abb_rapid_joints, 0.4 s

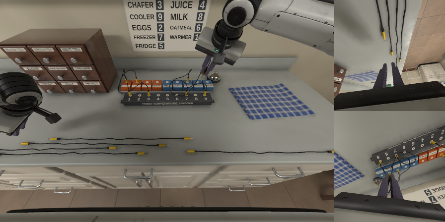R joints 100 36 -86 97 73 -86 90, 592 -160 180, 49 -3 -87, 43 88 21, 9. L joints 116 74 -128 120 57 -107 -47, 369 535 85, -1 71 -71, -100 -1 0, 17. Torso joints 400. Base. Head 0 50. Camera 147 0 450, 64 0 -77, 0 -100 0
T_ROB_R: MoveAbsJ [100.2,35.7,-86.3,96.7,73.0,-85.7,90.0], vmax, fine, tool0;
T_ROB_R: g_MoveTo 8.7;
T_ROB_L: MoveAbsJ [116.2,74.3,-128.0,119.6,57.4,-107.3,-47.2], vmax, fine, tool0;
T_ROB_L: g_MoveTo 16.7;
Set_torso [399.6];
Set_base [0.0,0.0,0.0];
Set_head [-0.1,50.0];

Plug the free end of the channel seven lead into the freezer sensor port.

T_ROB_R: MoveAbsJ [100.0,36.7,-92.1,92.0,61.5,-76.8,74.9], vmax, fine, tool0;
T_ROB_R: g_MoveTo 0.0;
Set_base [-0.1,0.0,0.0];
